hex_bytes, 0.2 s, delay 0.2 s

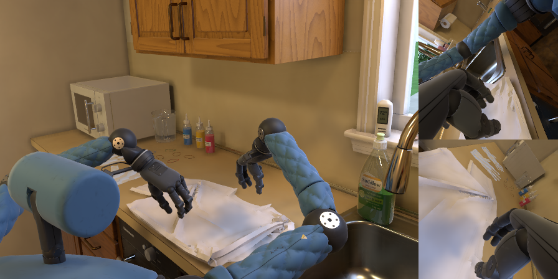R 103 484 1090, 13 99 10, -54 -1 84, 40, tips 17 19 123, 26 75 125, 6 75 124, -13 40 67. L -112 474 940, 26 95 15, -80 12 58, 31, tips 17 -23 124, 26 -71 124, 6 -71 124, -13 -40 67. Camera 1499, -1 29 96, 100 5 0

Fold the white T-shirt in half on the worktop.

7E466F86081789281294B8008008008008008008008008008008008008556598938088058CEAC6800800800800800800800800800800800800
